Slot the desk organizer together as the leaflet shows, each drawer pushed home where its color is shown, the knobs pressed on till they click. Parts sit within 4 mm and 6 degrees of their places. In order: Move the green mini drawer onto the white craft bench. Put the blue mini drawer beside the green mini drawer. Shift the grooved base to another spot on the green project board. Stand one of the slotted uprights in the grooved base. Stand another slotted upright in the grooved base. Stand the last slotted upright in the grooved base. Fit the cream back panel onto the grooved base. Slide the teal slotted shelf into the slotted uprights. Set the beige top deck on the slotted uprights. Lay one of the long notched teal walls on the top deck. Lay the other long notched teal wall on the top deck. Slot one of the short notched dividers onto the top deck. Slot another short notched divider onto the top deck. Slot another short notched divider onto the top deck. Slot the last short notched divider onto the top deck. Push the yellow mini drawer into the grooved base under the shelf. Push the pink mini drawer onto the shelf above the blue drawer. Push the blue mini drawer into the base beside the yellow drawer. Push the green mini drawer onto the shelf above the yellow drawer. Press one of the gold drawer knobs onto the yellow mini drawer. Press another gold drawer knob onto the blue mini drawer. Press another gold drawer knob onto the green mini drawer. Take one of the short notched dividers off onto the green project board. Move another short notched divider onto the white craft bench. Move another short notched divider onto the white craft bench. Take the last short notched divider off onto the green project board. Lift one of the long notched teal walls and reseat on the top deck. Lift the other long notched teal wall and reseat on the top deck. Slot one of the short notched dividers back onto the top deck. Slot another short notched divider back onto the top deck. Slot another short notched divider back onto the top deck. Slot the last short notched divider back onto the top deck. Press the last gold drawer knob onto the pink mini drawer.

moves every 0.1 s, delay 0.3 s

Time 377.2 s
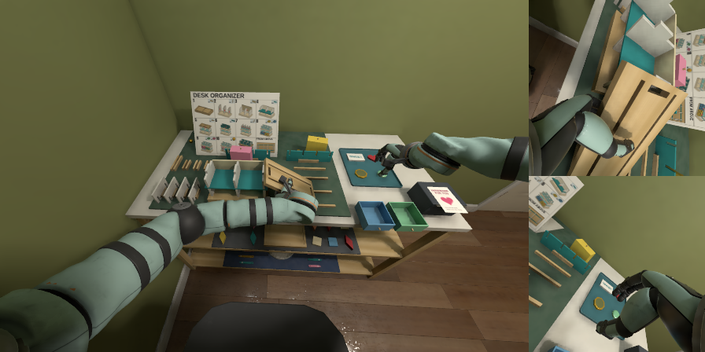C547 R590598348501598517523483596045t513510605i518568606m503568605e621527261 L518626355528517594557418498027t513481605i517441605m503441605e451592298

Lt500495500i500506500m500505500
Lt500495500m500505500
Lt500495500i500500499m500505500
Lt500496499i500505499m500501500
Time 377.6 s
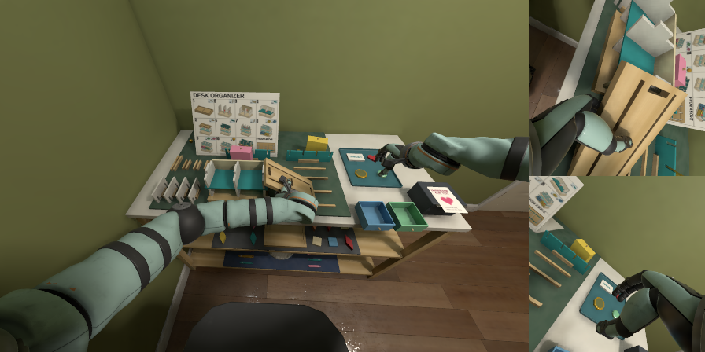C547 R590598348501598517523483596045t513510605i518568606m503568605e621527261 L518626355528517594557418498015t513475605i518448606m503447605e451592298

Lt501488496i500510497m500503498
Lt502481492i499515494m501506496
Lt502479491i499516493m501508496
hold
Lm500507497
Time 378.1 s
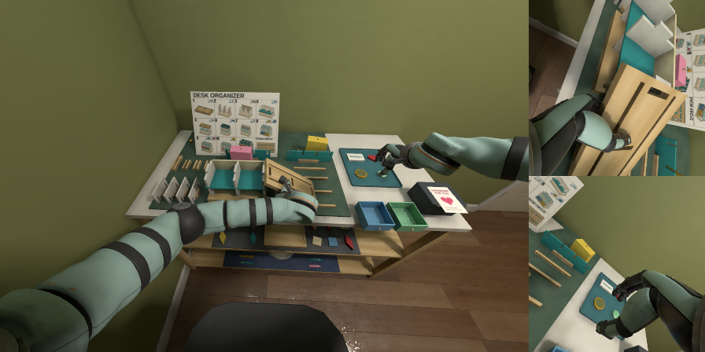C547 R590598348501598517523483596045t513510605i518568606m503568605e621527261 L518627355528517594557418498010t513472605i518450606m503449606e451592298

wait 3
L499497498
L499495498
L499494498500500499500
L499493498500500498500
L499492499500500498500
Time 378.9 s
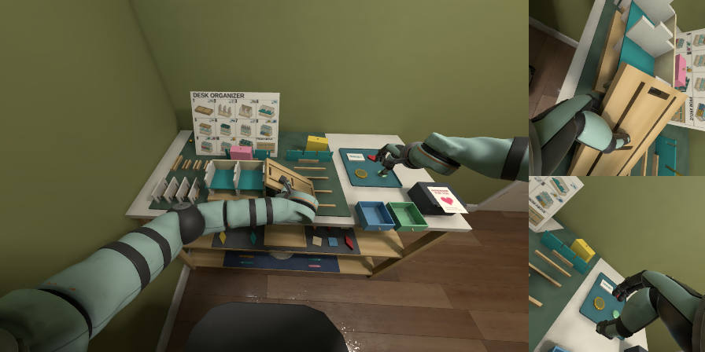C547 R590598348501598517523483596045t513510605i518568606m503568605e621527261 L518626355528517594557418498008t513471604i518451605m503450605e451592298

L500491499500500497500
L501490499500500497500t505480492
L500490499500500496500
L499489499501500496500
